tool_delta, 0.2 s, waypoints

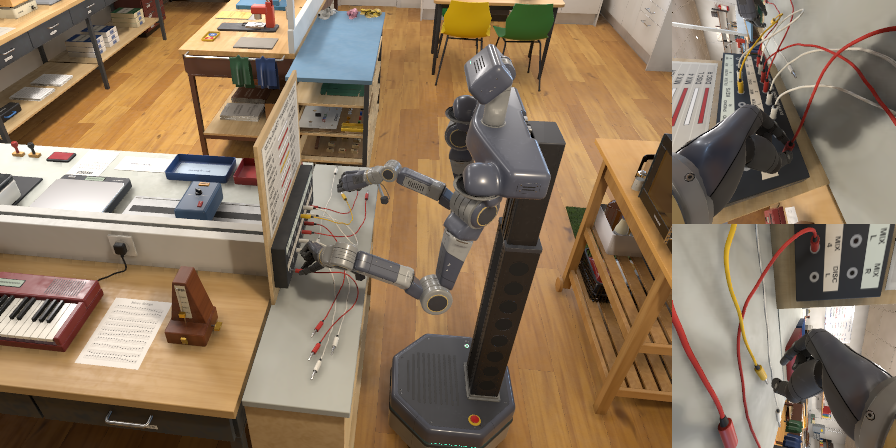R 28 1173 1748, -31 70 64, -94 -12 -32, 13, tips 15 27 124, 15 66 126, 6 44 74, -10 40 66, -21 39 59. L -108 1118 1223, -68 73 4, -6 0 -100, 2, tips 12 -35 124, 16 -58 125, 6 -45 62, -10 -43 56, -22 -41 51. Base. Camera 1222, 0 61 79, 100 1 0

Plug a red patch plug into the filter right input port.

R502499502500500500499t500501500i500498500m500500500r500500500l500500500 L501500500500500500498t502486496i502513495m500500500r500500500l500500500 B500500500
